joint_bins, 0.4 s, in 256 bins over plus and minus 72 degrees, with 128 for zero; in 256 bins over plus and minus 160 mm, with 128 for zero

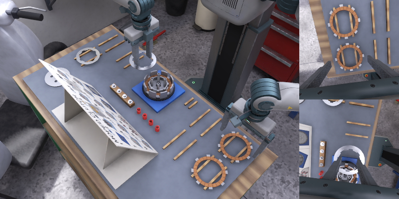R joints 84 28 -83 121 -93 96 3, 483 -73 130, -1 0 -100, -100 1 1, 53. L joints 74 74 -81 125 82 -86 50, 457 404 73, 0 0 -100, -1 -100 0, 128. Torso joints 730. Camera 976 531 909, -39 -45 -81, -75 66 -1

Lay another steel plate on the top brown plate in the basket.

127 112 126 115 125 127 131 111 128 128 128 128 128 128 129 255 128
